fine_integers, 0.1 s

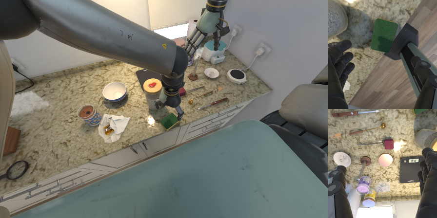R 497 -359 336, 0 0 -100, 0 100 0, 126, tips 0 -75 145, 23 74 147, 0 74 147, -23 74 147. L 371 -160 147, 0 0 -100, -89 -45 0, 103, tips 0 61 145, 23 -59 146, 0 -59 146, -23 -59 146. Camera 117 -29 643, 47 -19 -86, -37 -93 0
49710,-35935,33641,-11,-31402,-29,12610,0,-7529,14510,2303,7361,14675,0,7361,14675,-2303,7361,14675,37092,-16049,14663,-26727,16498,92,10279,0,6127,14506,2303,-5923,14648,0,-5922,14648,-2303,-5922,14648

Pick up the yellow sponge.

49741,-35905,33626,-10,-31406,-12,12610,0,-7528,14510,2303,7360,14675,0,7360,14675,-2303,7360,14675,37016,-16414,11876,-25965,17640,-20,10308,0,6126,14448,2303,-5963,14603,0,-5963,14604,-2303,-5963,14604
